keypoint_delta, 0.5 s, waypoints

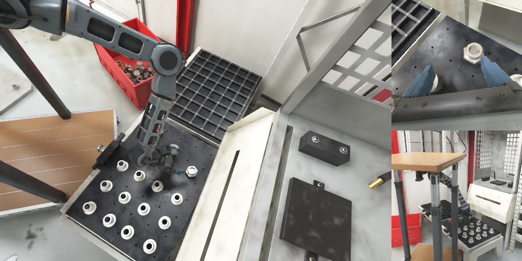R 24 916 343, 67 71 20, 28 0 -96, 94. Camera 1342, 10 87 48, 99 -11 0

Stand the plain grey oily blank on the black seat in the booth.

R458498541446503528504505555
